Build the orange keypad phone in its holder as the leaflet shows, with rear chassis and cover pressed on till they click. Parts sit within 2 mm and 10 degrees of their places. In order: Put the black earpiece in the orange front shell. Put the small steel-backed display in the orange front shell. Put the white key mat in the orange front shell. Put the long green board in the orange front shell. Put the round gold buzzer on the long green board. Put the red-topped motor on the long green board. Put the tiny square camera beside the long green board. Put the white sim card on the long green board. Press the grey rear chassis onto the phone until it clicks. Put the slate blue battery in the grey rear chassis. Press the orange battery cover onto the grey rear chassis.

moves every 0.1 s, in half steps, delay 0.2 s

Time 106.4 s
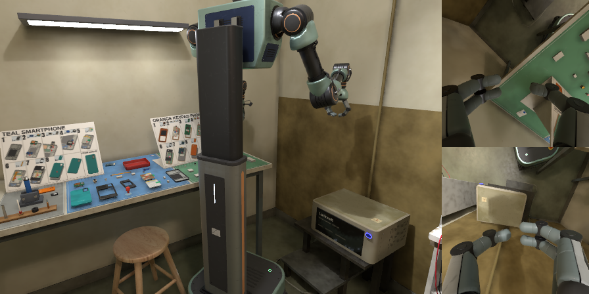C516 R650567598500600501431500573013t500485630i512514630m488515631e608533534 L526588690500600499472499404042t500530629i512471631m488471631e486535622

L449522538500530498500
L453522538502532498500
L457522535502532500500
L457522533500530500500
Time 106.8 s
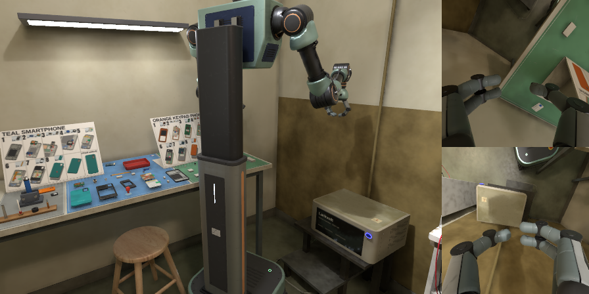C516 R650567598500600501431500573013t500485630i512514630m488515631e608533534 L517592697500600499454499411042t500530629i512471631m488471631e479532628

L454522529500530500500
L449520526502532500500
L450522520502532500500
L450524518500530500500
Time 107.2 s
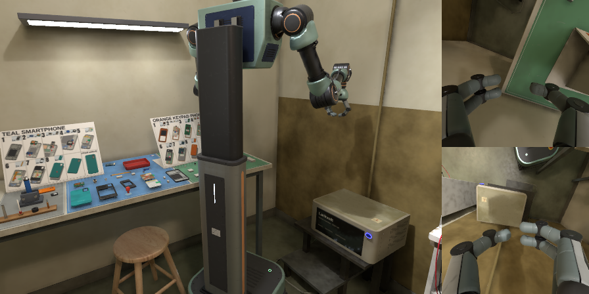C516 R650567598500600501431500573013t500485630i512514630m488515631e608533534 L507597706500600499433499426042t500530629i512471631m488471631e475529633

L450526516500530500500
L450528514500530500500
L447526508500526500500
L446522502502522500500
